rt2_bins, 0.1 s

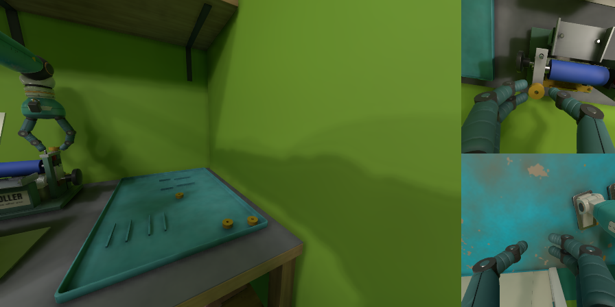R -84 -336 347, 0 0 -100, 34 94 0, 33, tips 0 -26 146, 12 24 147, -12 24 147. L 100 826 974, 0 0 -100, -98 19 0, 32, tips 0 25 145, 12 -25 147, -12 -24 146. Base. Head 46 11. Camera 170 67 1045, 68 70 -19, 72 -70 0

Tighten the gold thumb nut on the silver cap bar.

0 128 128 128 128 128 128 188 128 128 128 128 128 128 128 128 128 128 128 129 129 128 172 189 128 128 128 128 128 128 128 128 128 128 128 128 128 128
